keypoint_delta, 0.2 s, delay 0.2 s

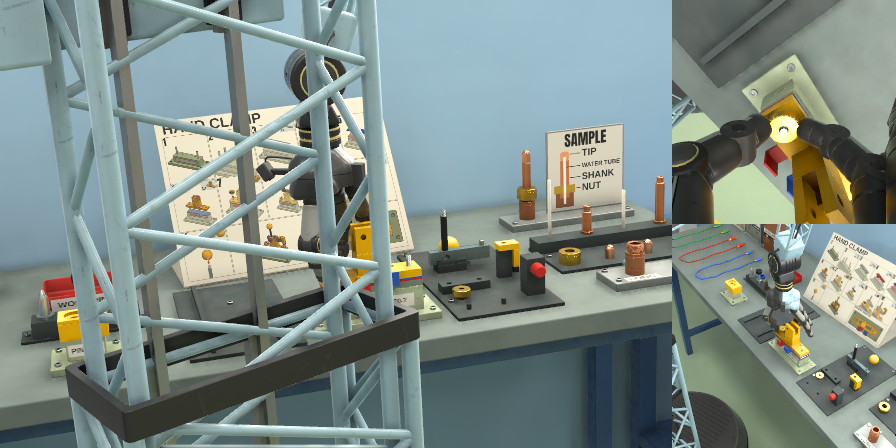R -44 491 1496, 0 100 0, 40 0 92, 20, tips 0 -23 175, 30 100 175, 0 20 178, -30 101 174. Camera 585, -2 28 96, 100 7 0

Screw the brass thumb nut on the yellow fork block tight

R500500500506500520496500480t500507498i500506497m500489497r500504498
